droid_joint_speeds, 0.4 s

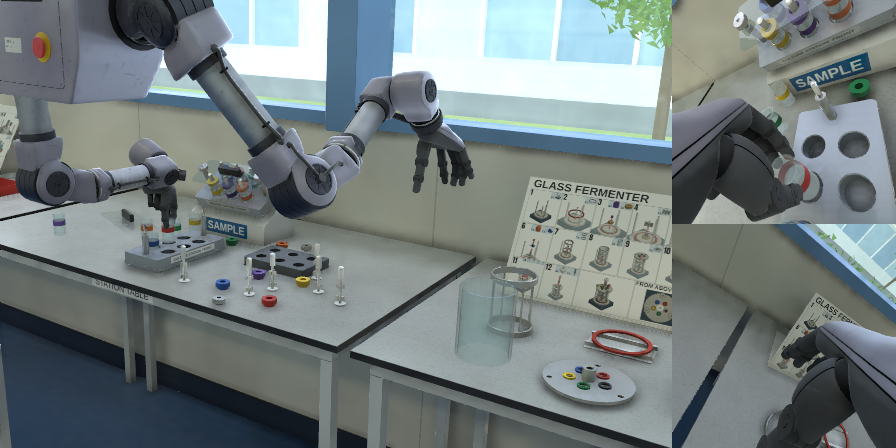R joints 18 28 105 24 -85 11, 550 -419 1103, 0 0 -100, 100 -9 0, 96, tips 15 -12 123, 26 105 124, 5 106 125, -16 106 122, -40 102 103. L joints -2 0 93 -24 -62 43, 465 327 896, 2 -1 -100, -80 -61 -1, 25, tips 15 -27 124, 22 -66 125, 5 -67 125, -12 -43 56, -28 -40 51. Torso joints 609. Base. Camera -751 -1150 1425, 77 58 -27, 61 -79 3

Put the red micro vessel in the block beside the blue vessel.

[0.00, 0.00, 0.00, 0.00, 0.00, 0.00, 0.00, 0.000, 0.000, 0.000, 0.000, 0.000, 0.000, 0.000, 0.000, 0.000, 0.000, 0.000, 0.000, 0.000, 0.000, 0.000, 0.00, 0.00, -0.17, -0.04, 0.15, 0.08, 0.89, -0.003, 0.003, 0.000, 0.000, 0.000, 0.000, 0.000, 0.000, 0.000, 0.000, 0.000, 0.000, 0.000, 0.000, 0.000, 0.000, 0.000, 0.000, 0.000]
